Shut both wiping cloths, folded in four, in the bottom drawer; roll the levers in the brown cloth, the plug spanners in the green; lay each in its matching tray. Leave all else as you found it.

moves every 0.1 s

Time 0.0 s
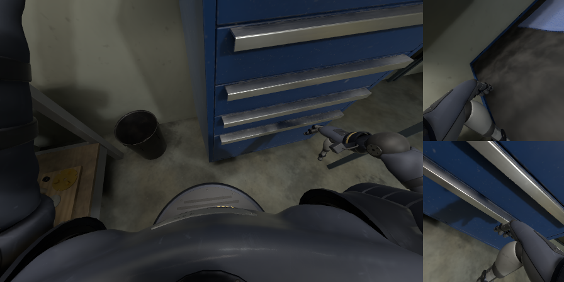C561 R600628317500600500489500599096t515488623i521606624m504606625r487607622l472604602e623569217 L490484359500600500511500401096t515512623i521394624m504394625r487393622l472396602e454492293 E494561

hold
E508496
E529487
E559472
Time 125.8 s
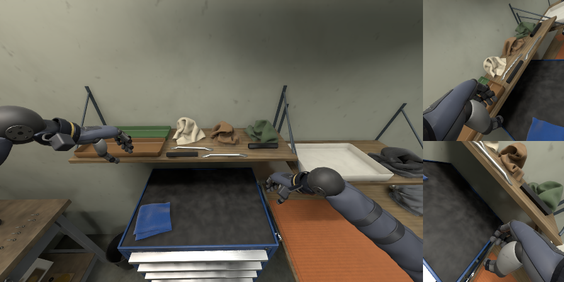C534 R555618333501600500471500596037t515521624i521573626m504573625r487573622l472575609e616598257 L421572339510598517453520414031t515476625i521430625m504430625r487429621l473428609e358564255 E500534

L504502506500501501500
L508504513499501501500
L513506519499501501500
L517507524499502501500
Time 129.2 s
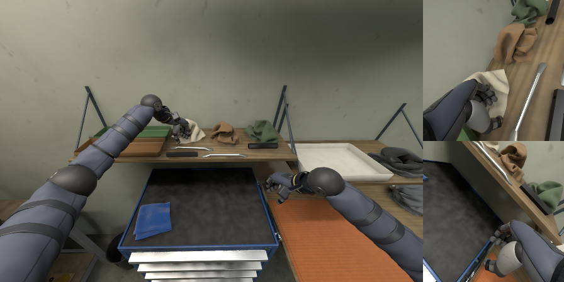C534 R555618333501600500471500596037t515521624i521573626m504573625r487573622l472575609e616598257 L459591391500600500441500419031t515476625i521430625m504431625r487429621l473428609e406570308 E500534

Lm500499501
L500502500
L500503500m500498500
hold
hold
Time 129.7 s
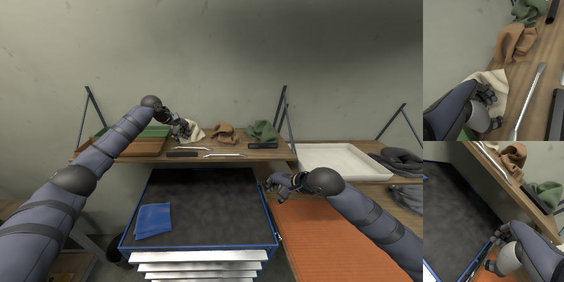C534 R555618333501600500471500596037t515521624i521573626m504573625r487573622l472575609e616598257 L459591391500600501441501419031t515476625i521430625m504430625r487430621l473428609e406571308 E500534

hold
Lm499498501
Lt500494500i500505500m500503501r500505500l500505500
L500503501m500504501
Lt500494500i500505500r500505500l500505500
Lt500495500i500505500m500505500r500505500l500505500
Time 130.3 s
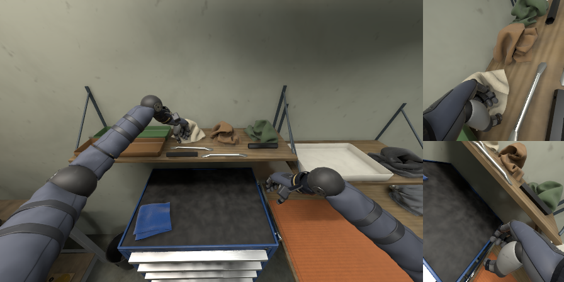C534 R555618333501600500471500596037t515521624i521573626m504573625r487573622l472575609e616598257 L459591391500600501441501419021t515470625i521435626m504434625r487435621l472433609e406571308 E500534

Lt500495500i500505500m500504500r500505500l500505500
Lt500495500i500506500m500504501r500505500l500506500
L499504499t500495500i500506500m500504501r500505500l500506500
Lt500494500i500506500m500504501r500505500l500506500
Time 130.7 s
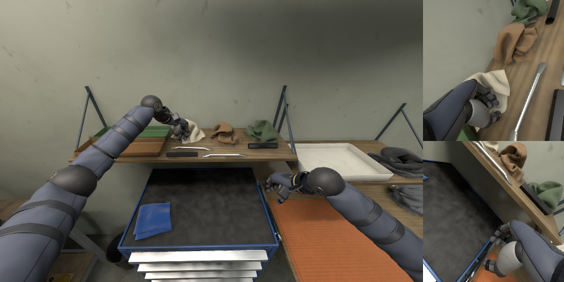C534 R555618333501600500471500596037t515521624i521573626m504573625r487573622l472575609e616598257 L459591391500600501441501419009t515465625i521441626m504440625r487442621l472441609e406571308 E500534

L499504500t500494499i500507499m500504500r500505500l500506500
Lt500494499i500507499m500504500r500505500l500506500
Lt500494500i500506500m500504501r500505500l500506500
L499503500i500505500m500503501r500505500l500506500
